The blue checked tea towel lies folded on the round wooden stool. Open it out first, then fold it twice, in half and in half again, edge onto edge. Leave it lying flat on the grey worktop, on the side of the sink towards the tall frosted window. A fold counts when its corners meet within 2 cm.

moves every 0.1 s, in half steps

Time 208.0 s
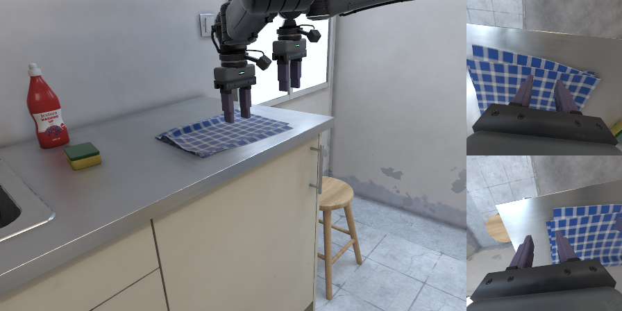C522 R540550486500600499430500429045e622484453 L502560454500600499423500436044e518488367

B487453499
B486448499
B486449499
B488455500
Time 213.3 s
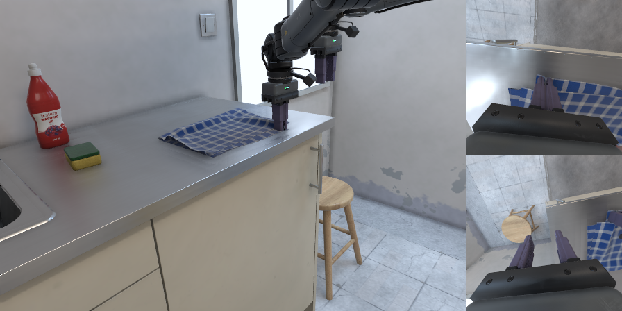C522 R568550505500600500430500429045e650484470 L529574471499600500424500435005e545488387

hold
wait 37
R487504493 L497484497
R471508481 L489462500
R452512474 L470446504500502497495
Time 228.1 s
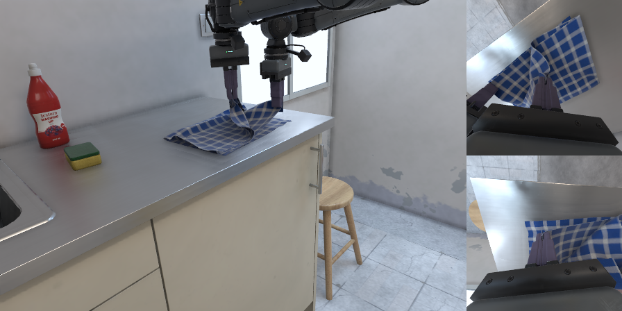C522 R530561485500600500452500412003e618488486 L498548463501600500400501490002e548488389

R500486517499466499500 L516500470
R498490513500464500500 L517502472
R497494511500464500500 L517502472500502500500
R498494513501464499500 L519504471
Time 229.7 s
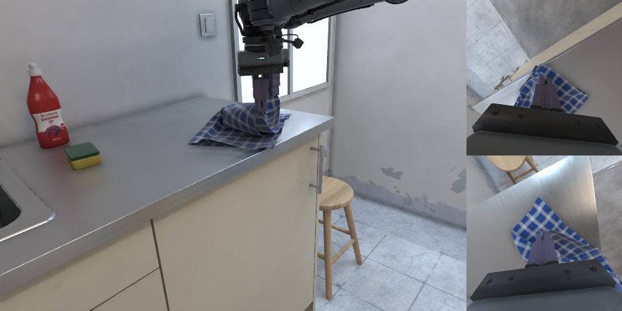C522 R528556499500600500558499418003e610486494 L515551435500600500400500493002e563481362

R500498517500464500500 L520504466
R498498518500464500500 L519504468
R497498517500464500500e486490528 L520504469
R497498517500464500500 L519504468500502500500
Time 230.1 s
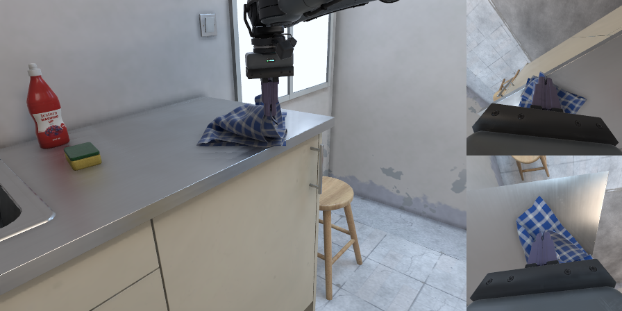C522 R528556503500600500578500438003e607484499 L519552428500600500400500493002e565477354

R498498518500464500500 L519504468
R498498518500464500500 L522504468
R498498518500464500500 L522504468
R497498517500464500500 L519502468500502500500
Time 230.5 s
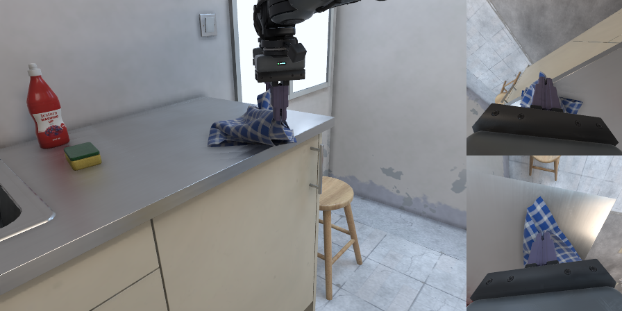C522 R527555507500600500592500462003e605482505 L524552421500600500400500494002e566472346

R497498517500464500500 L520502469
R498498518499464499500 L520504469
R497498517499466499500 L519504468
R498498516500468500500 L517504469500502500500
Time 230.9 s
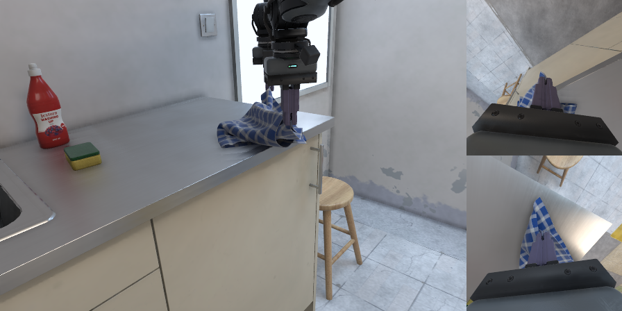C522 R526555511501600500599499489003e602479511 L528553414500600500400500495002e564467338

R501500513500474500500 L514502478
R500498508499482501500 L510502485
R499498504 L504500493
R499500501500498500500
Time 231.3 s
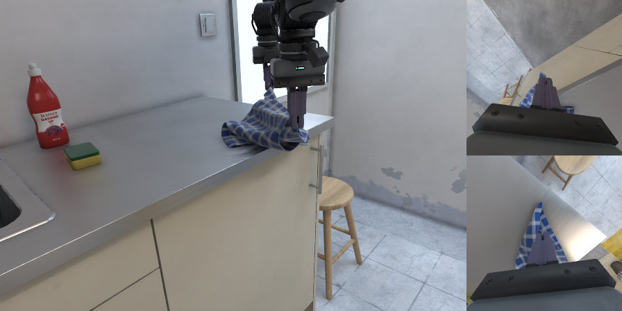C522 R527555513500600499600500503003e602478514 L530553410500600500400500496002e563464334

hold
hold
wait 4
B500498501
B500494503
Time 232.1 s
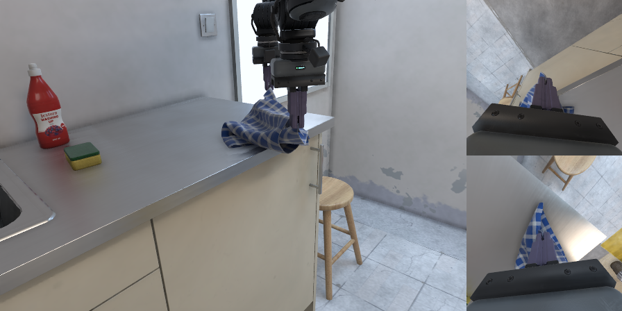C522 R526555513500600499600500503003e602478514 L530553410500600500400500495002e563464334

B500488506
B501482509
B501476512
B501471514
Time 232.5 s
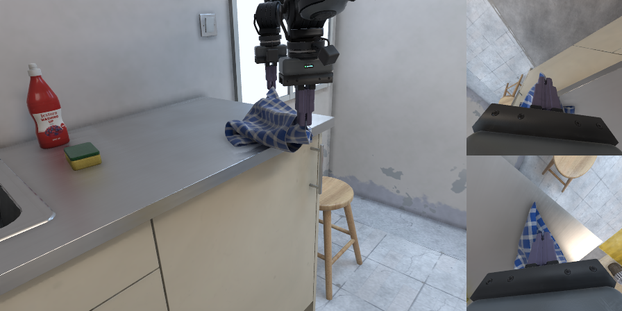C522 R529555517500600499600500505003e604478520 L536553414500600500400500493002e570464339

B500467516
B501463519
B501458521
B501453523
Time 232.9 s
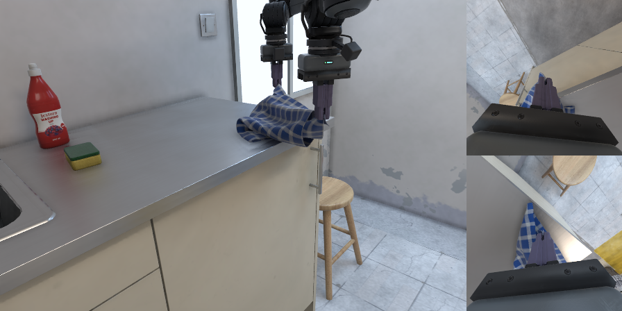C522 R535555525500600499599500511003e610478533 L547553423500600500401500487002e586464350

B502449525
B502446527
B502443529
B502439530
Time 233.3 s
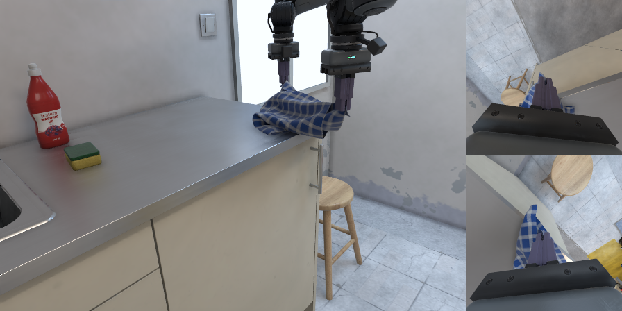C522 R542555539501600500598500519003e617478552 L563553438500600500402500479002e608464369

B503436532
B503434533
B503432534
B503431534
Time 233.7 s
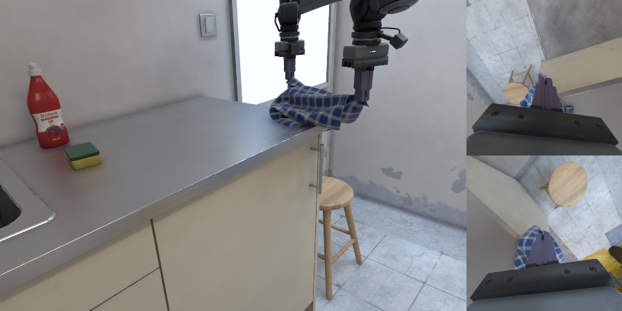C522 R550555556501600500596500529003e622478577 L581553458500600500405500469002e633464393

B503429535
B503428536
B503428536
B503428536
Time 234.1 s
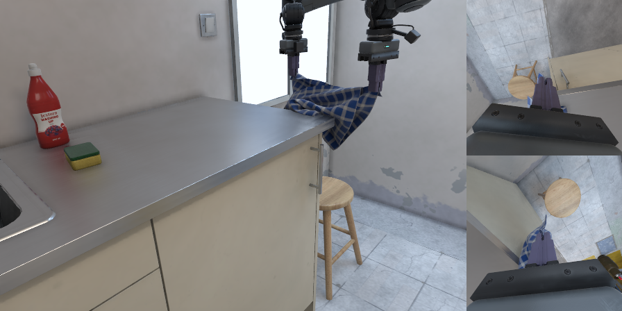C522 R556555576501600500592499540003e626478604 L598553482500600500409500459002e656464423

B503428536
B503428536
B503429535
B503431534
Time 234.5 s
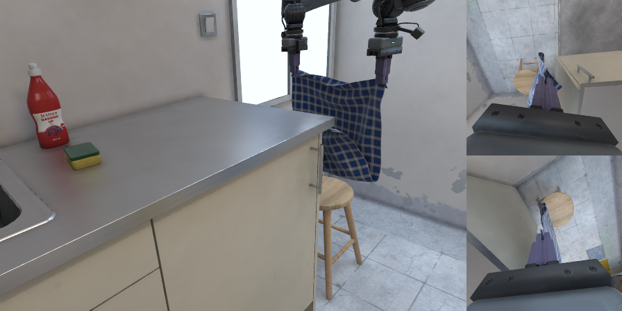C522 R560555596501600500587499550003e626478632 L613553507500600500414500449002e677464455

B503433534
B503435533
B502438531
B502441529
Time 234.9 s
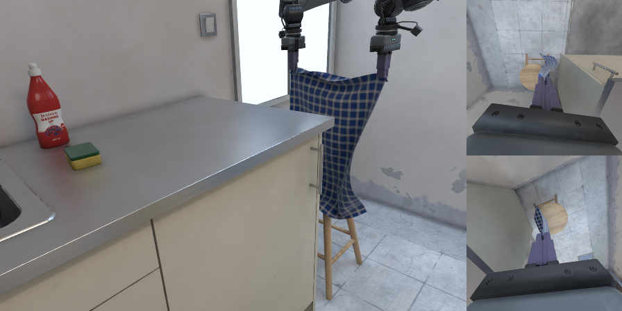C522 R562555612501600500582499557003e624478657 L622553528500600500419500442002e692464486

B502444528
B502447526
B501451524
B501456522
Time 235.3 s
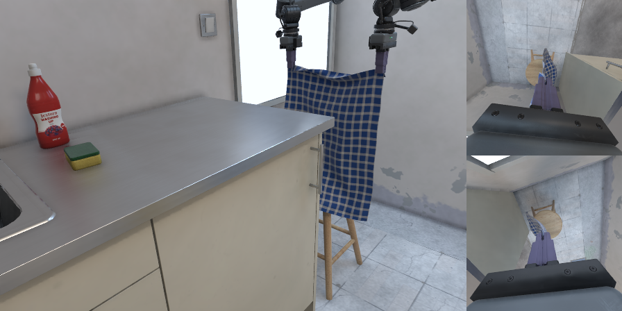C522 R562555630501600500576499565003e620478677 L629553552500600500425500434002e702464512

B501460520
B501464518
B501469515
B501475513
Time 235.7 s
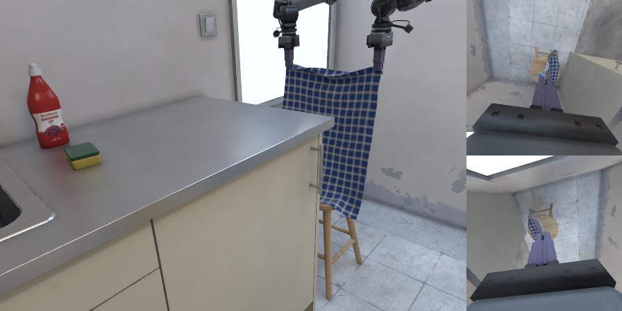C522 R561555640501600500573499569003e617478691 L633553566500600500428500430002e708464531

B500480510
B500485508
B500490505
B500495502
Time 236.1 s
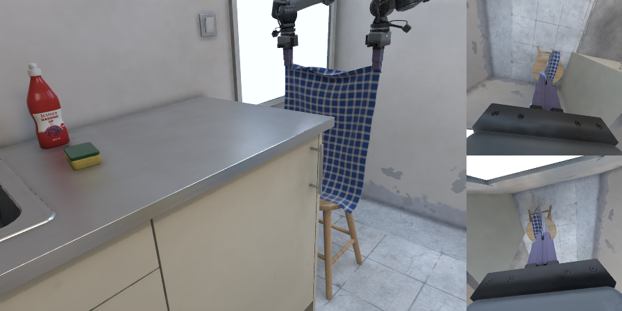C522 R561555644501600500571500571003e615478697 L634553572500600500430500428002e710464539

hold
hold
hold
hold
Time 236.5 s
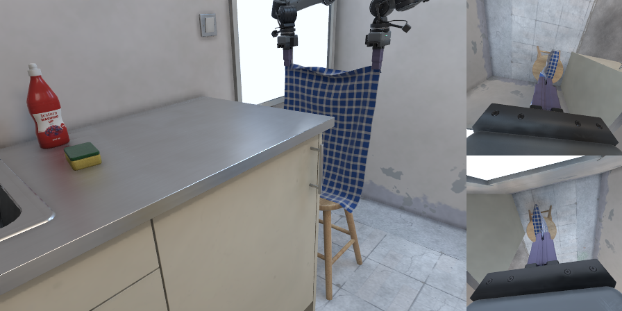C522 R561555644501600500571500571003e615478697 L634553572500600500430500428002e710464539

hold
hold
hold
hold
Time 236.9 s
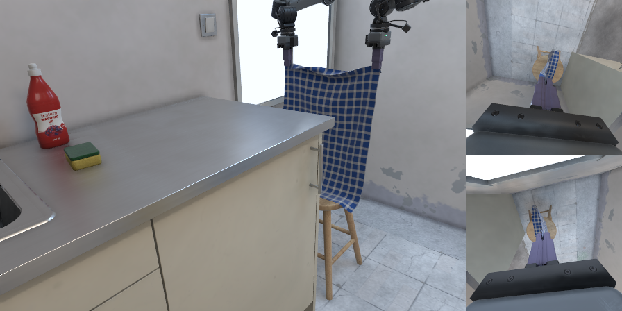C522 R561555644501600500571500571003e615478697 L634553572500600500430500428002e710464539

hold
hold
hold
hold
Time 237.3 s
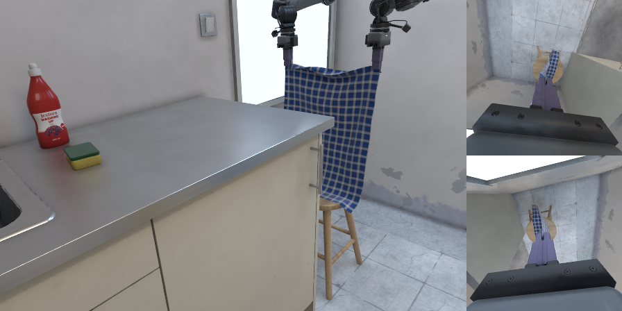C522 R561555644501600500571500571003e615478697 L634553572500600500430500428002e710464539

B502502500
B506507500
B512514500
B519521500
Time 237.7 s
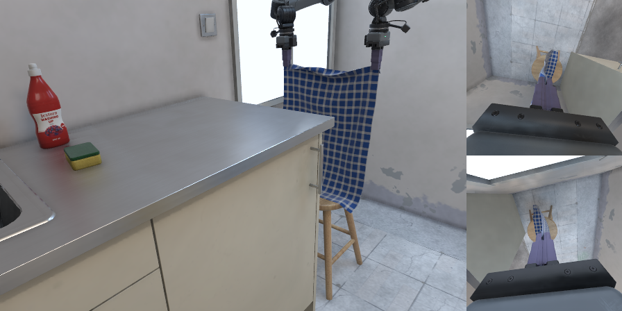C522 R559555642501600500571500571003e612478694 L632554569500600500430500428002e707464536

B525528500
B530534500
B534540500
B538544500
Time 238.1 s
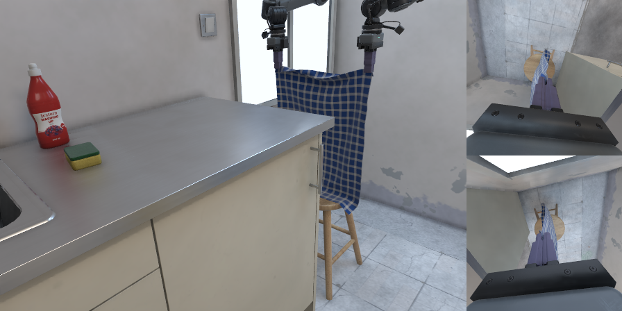C522 R546555627501600500571500571003e600478679 L619553555500600500430500428002e695464521

B541547500
B543548500
B544550500
B544550500
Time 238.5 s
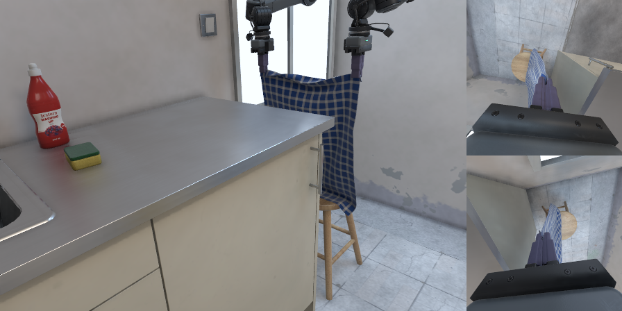C522 R527555605501600500571500571003e581478657 L601553533500600500430500428002e676464499

B543549500
B541547500
B538544500
B535540500
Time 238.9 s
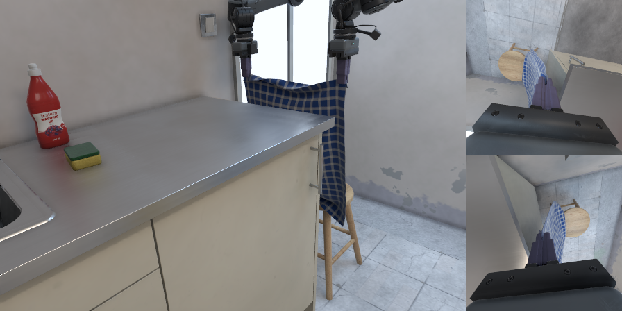C522 R509555583501600500571500571003e563478636 L582553511500600500430500428002e658464478

B531535500
B526529500
B520523500
B514516500
